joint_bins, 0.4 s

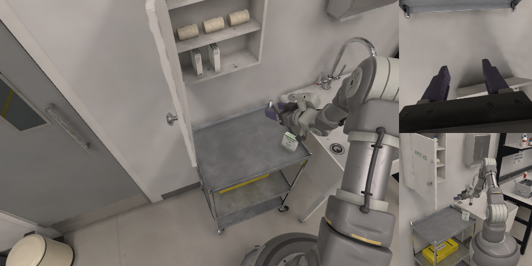R joints 84 50 3 107 -64 -49 21, 268 -565 306, 77 -45 -46, 51 86 -1, 60. Torso joints 354. Camera 188 97 997, 36 -50 -79, -88 -45 -12

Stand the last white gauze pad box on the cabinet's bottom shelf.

150 167 114 96 89 100 129 162 128
